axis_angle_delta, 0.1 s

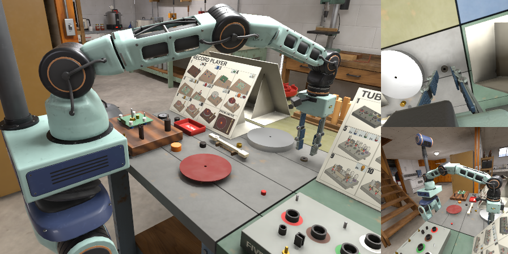R 681 -220 55, 0 0 -100, 0 -100 0, 40. Base. Camera -134 -642 487, 56 73 -40, 79 -61 0

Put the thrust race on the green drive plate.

position: 0.0 0.0 -0.8; rotation: -0.76 -0.26 -0.60 0.1
base: 0.0 0.0 0.0
